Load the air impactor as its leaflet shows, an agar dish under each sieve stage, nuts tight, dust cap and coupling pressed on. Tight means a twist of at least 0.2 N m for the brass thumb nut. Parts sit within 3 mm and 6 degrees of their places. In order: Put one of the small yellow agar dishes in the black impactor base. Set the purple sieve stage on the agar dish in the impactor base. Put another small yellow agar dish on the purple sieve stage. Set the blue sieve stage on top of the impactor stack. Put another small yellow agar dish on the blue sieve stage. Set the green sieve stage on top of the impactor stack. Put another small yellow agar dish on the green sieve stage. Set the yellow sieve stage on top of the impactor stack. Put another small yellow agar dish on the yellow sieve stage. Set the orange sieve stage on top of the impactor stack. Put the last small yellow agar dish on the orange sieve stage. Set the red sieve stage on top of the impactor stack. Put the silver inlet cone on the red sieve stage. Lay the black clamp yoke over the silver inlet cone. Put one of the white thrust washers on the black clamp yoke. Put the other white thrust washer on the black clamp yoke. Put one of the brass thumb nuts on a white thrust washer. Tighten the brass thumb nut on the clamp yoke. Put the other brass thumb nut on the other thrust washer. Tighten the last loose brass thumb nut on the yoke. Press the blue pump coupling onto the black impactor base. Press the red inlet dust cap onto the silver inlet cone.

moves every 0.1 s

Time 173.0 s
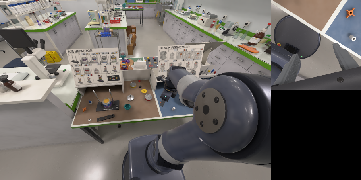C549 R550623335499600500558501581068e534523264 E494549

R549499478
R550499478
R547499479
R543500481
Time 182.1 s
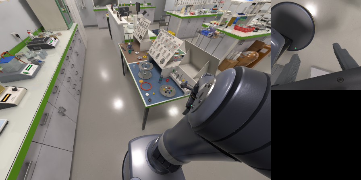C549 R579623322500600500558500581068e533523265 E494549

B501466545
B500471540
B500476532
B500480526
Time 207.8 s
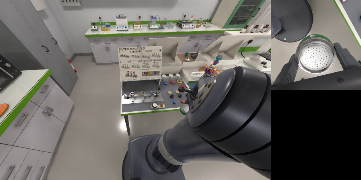C549 R579624321500600500524500597071e537523265 E494549

B492566500
B492563501
B493559501
B494555500
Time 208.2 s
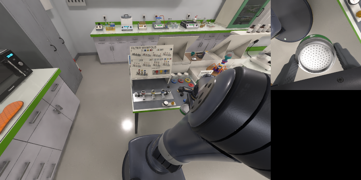C549 R579624321500600500524500597071e536523265 E494549

B494551500
B494546500
B495541500
B495537500
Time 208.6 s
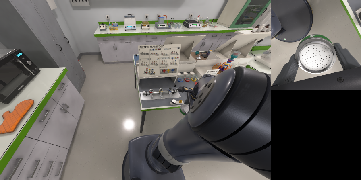C549 R579624321500600500524500597071e535523265 E494549

B496531501
B497525500
B498520500
B498514500
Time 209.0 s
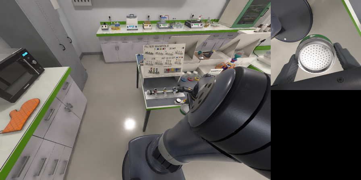C549 R579624321500600500524500597071e534523265 E494549

B499508500
hold
B500503495
B500508488
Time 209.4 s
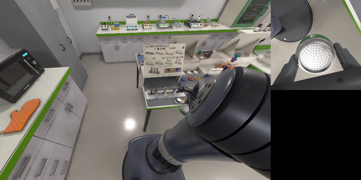C549 R579624321500600500524500597071e533523264 E494549

B500514482
B500519475
B500524469
B500529462
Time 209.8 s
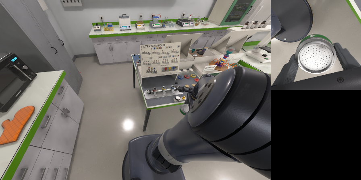C549 R579624321500600500524500597071e534523265 E494549

B500533456
B501537450
B501541445
B502545439
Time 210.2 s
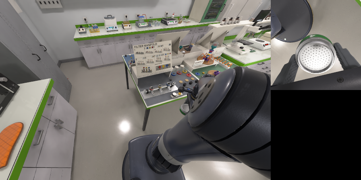C549 R579624321500600500524500597071e535523265 E494549

B502549435
B502551432
B502554428
B503557424
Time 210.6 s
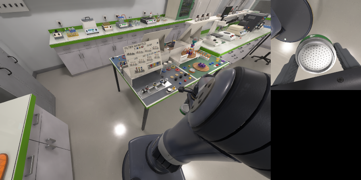C549 R579624321500600500524500597071e536523265 E494549

B503559421
B503561418
B503562417
B503562417
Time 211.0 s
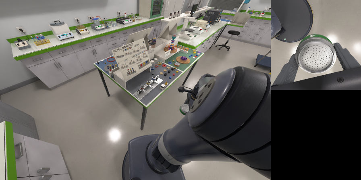C549 R579624321500600500524500597071e536523265 E494549

B503562416
B504563415
B504563416
B503562418
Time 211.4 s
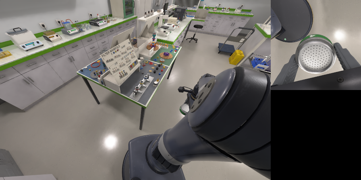C549 R579624321500600500524500597071e536523265 E494549

B503561419
B503560420
B503557423
B502554427
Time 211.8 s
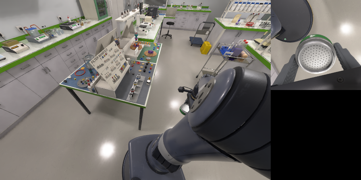C549 R579624321500600500524500597071e536523265 E494549

B502551432
B502549435
B501545440
B501541445
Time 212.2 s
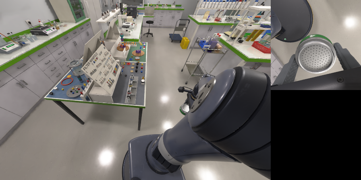C549 R579624321500600500524500597071e535523265 E494549

B501537450
B501533455
B500528463
B500523470
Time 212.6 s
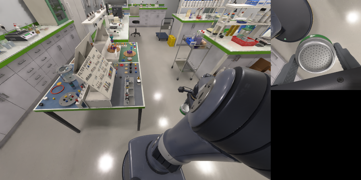C549 R579624321500600500524500597071e534523265 E494549

B500518476
B500513482
B500508489
B500504495
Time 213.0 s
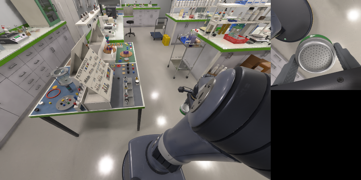C549 R579624321500600500524500597071e533523264 E494549

B500503499
B500506500
B500511500
B500516500
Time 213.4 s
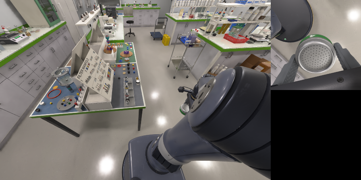C549 R579624321500600500524500597071e533523264 E494549

B500521500
B500525500
B500529500
B500533500
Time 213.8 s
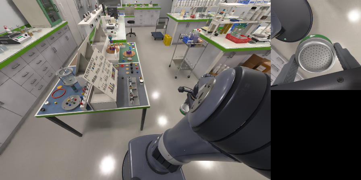C549 R579624321500600500524500597071e535523265 E494549

B500537500
B500542499
B500546499
B500549499
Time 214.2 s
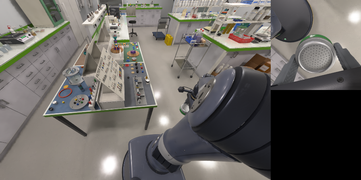C549 R579624321500600500524500597071e536523265 E494549

B500552500
B500556500
B500559499
B500562499
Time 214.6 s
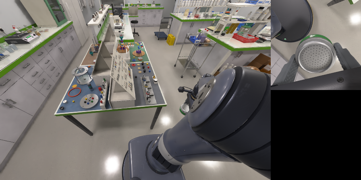C549 R579624321500600500524500597071e536523265 E494549

B500565499
B500566499
B500569499
B500570499
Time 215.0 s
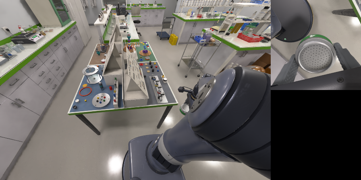C549 R579624321500600500524500597071e537523265 E494549

B500572499
B500573499
B500573499
B500575499
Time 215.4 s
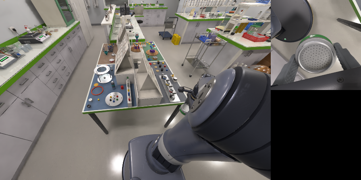C549 R579624321500600500524500597071e537523265 E494549

B500575500
B500575500
B500575499
B500574499
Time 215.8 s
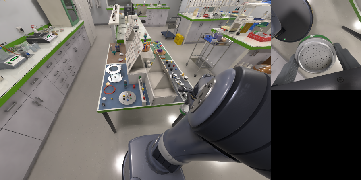C549 R579624321500600500524500597071e537523265 E494549

B500574499
B500573499
B500572499
B500570499
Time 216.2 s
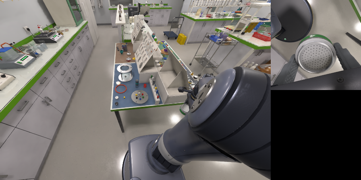C549 R579624321500600500524500597071e537523265 E494549

B500569499
B500566499
B500563499
B500560499
